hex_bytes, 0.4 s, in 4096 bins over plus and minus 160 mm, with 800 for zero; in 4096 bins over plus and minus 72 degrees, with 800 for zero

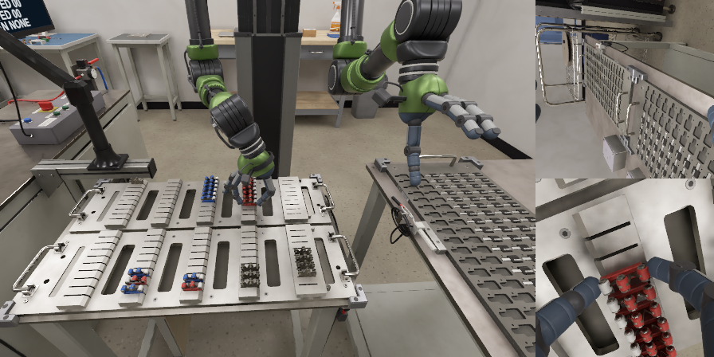R -39 467 522, -14 99 -1, -97 -14 19, 59, tips 0 -27 146, 12 25 150, -12 74 147. L 272 209 334, 6 47 -88, -3 88 47, 126, tips 0 75 145, 12 -74 147, -12 -74 147. Base. Camera 512, 1 61 80, 100 -2 0

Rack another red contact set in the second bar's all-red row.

8008008008008008006DD800764809800889800800800800800800800800800800000800800800800800800800800800800800800
